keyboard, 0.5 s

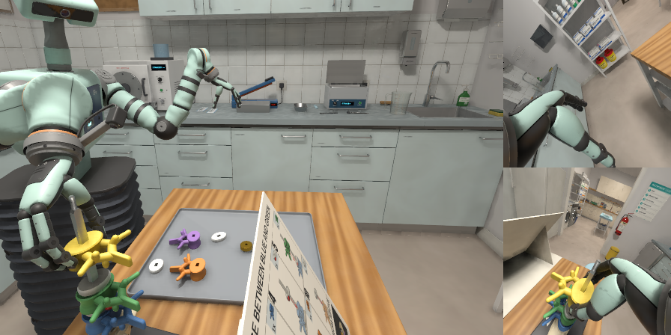R -207 217 288, 40 91 -9, -20 0 -98, 41, tips 13 12 104, 18 65 105, 4 65 105. L -101 196 1156, 0 100 0, -98 0 -19, 81, tips 13 10 103, 18 -89 104, 3 -90 105. Base. Camera 1305, 0 37 93, 100 1 0

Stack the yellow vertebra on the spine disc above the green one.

R> f12 x15
